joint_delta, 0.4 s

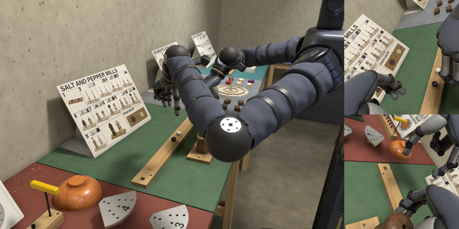R joints 72 18 -77 120 53 -77 52, 398 91 184, -6 6 -100, 67 74 0, 46, tips 15 15 124, 24 76 125, 6 76 125, -10 42 56, -22 42 51. L joints 54 60 -42 118 82 -74 8, 484 205 225, -6 -7 -100, -74 67 0, 68, tips 15 -5 124, 24 -88 125, 7 -88 125, -10 -40 66, -21 -40 59. Torso joints 720. Base. Camera 120 1014 579, 38 -84 -39, -91 -41 2

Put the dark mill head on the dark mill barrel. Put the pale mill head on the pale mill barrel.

R472505479494463521496485t501509499i499496500m500495499r500500501l501500500 L500500500500500500500501t500500500i500500500m500501500r500500499l499500500 B500500500
